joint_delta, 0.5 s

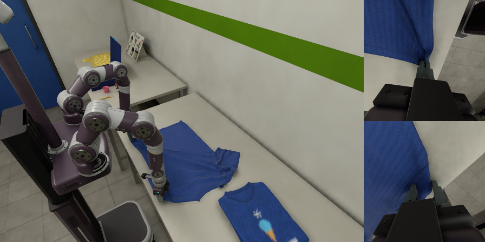R joints 21 34 68 80 1 -2 20, 301 -282 21, -1 0 -100, -66 -75 0, 42. L joints 13 55 30 106 -1 -8 -102, 316 245 26, -5 -1 -100, -100 0 5, 2. Torso joints 829. Base. Camera 112 -907 1034, 37 69 -63, 86 -51 -5

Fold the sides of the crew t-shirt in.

R503503517479454495548500 L499500499499502502499498 B500500500
